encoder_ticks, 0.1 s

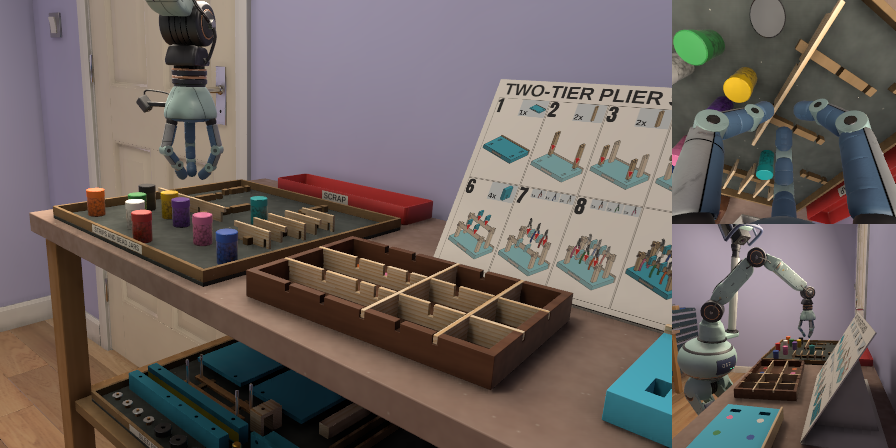R joints -41 29 94 -9 50 29, 385 342 83, 0 -1 -100, 95 30 0, 23, tips 0 -20 146, 17 10 146, -17 10 147. Torso joints 230. Base. Camera 84 -712 280, 48 84 -26, 87 -49 4
1584,2383,3113,1948,2618,2373,23,0,-20,146,17,10,146,-17,10,147,230,0,0,2048

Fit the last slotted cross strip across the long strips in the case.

1575,2413,3108,1948,2594,2380,23,0,-19,146,18,10,146,-17,10,146,230,0,0,2048
